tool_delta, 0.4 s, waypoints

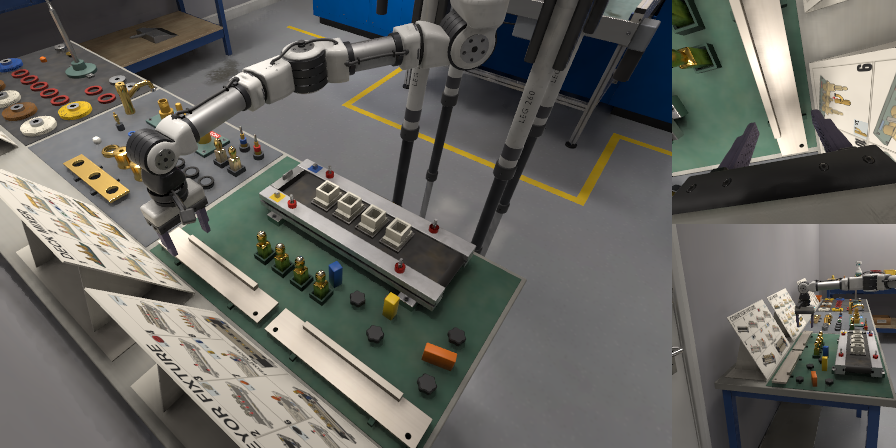R -312 630 553, 0 100 0, -63 0 -78, 74. Base. Camera 715, 0 73 69, 100 0 0

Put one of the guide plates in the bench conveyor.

R517500505499501500500 B500500500
